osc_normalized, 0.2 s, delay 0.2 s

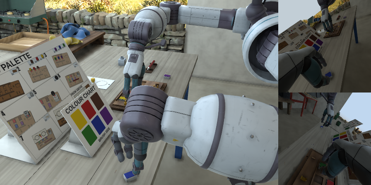R 595 285 56, 0 0 -100, 6 100 0, 22, tips 22 36 154, 30 77 155, 6 78 154. L 486 656 61, 0 0 -100, -70 71 0, 39, tips 21 -28 153, 30 -88 154, 5 -88 154. Base. Camera 315 1128 540, 26 -84 -48, -95 -30 -1

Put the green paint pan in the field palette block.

[0.000, 0.000, 0.005, 0.000, 0.000, 0.000, 0.46, 0.000, 0.000, 0.000, 0.000, 0.000, 0.000, 0.000, 0.000, 0.000, 0.000, 0.000, 0.000, 0.000, 0.000, 0.000, 0.33, 0.000, 0.000, 0.000, 0.000, 0.000, 0.000, 0.000, 0.000, 0.000, 0.000, 0.000, 0.000]
